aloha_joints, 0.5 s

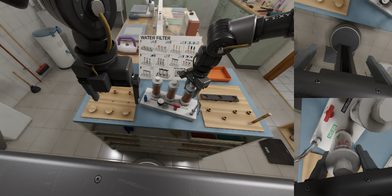R joints 118 22 -126 108 -59 17 -128, 511 -194 1026, 0 1 -100, 86 50 0, 56. L joints 134 20 -82 137 -70 44 -142, 297 110 1220, 0 0 -100, 0 -100 0, 110. Torso joints 777. Camera 124 6 1463, 59 5 -80, 9 -100 0
[2.343, 0.354, -1.427, 2.394, -1.217, 0.770, -2.471, 1.00, 2.055, 0.392, -2.196, 1.883, -1.029, 0.299, -2.237, 0.51, 0.777]

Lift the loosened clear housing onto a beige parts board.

[2.344, 0.353, -1.428, 2.393, -1.218, 0.771, -2.473, 1.00, 2.061, 0.392, -2.190, 1.876, -1.040, 0.317, -2.502, 0.42, 0.776]
